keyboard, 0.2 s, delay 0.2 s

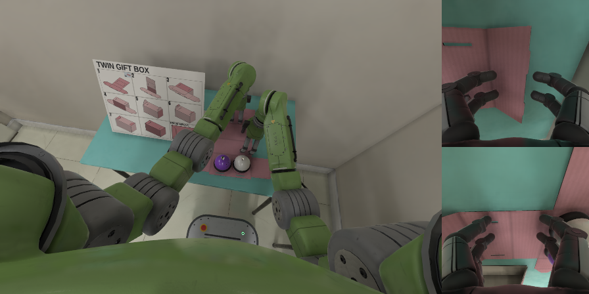R 111 677 378, -20 98 2, -12 0 -99, 80, tips 18 -48 146, 18 48 146, -18 47 146, -18 -47 147. L 74 668 524, 2 99 15, 12 -16 98, 54, tips 18 34 132, 18 -36 132, -18 -36 132, -18 35 132. Base. Camera 1517, 0 89 46, 100 0 0

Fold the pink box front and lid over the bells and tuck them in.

R> x1 L> a1 f6 s8 k6 j1 x11 thumb 0 -1 0 index 0 3 -1 middle 0 2 -1 ring 0 -3 -1
